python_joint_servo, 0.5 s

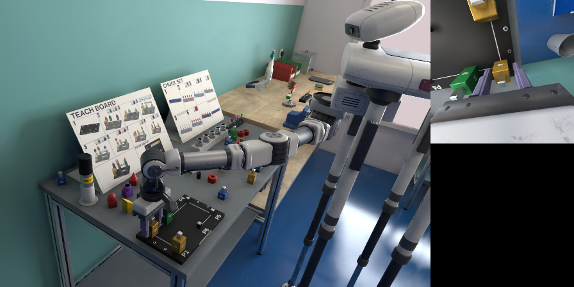R joints -73 92 98 38 82 86 45, 648 574 921, 0 0 -100, 15 99 0, 46. Torso joints 675. Base. Camera 304 1162 1579, 26 -85 -47, -93 -35 12
arm.servo_j([-1.280, 1.603, 1.710, 0.657, 1.438, 1.509, 0.782])
arm.gripper.move(0.046)
torso.move(0.675)
base.move(0.000, 0.000, 0.000)

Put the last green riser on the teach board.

arm.servo_j([-1.311, 1.691, 1.679, 0.731, 1.407, 1.588, 0.748])
